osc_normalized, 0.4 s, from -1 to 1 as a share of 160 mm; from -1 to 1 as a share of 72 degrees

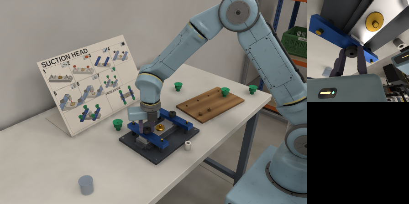R 500 195 934, 0 0 -100, -62 -79 0, 28. Base. Camera -39 772 1535, 57 -63 -53, -74 -67 0

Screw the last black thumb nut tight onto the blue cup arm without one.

[-0.030, 0.065, -0.004, 0.000, 0.007, -0.698, 0.43, 0.000, 0.000, 0.000]
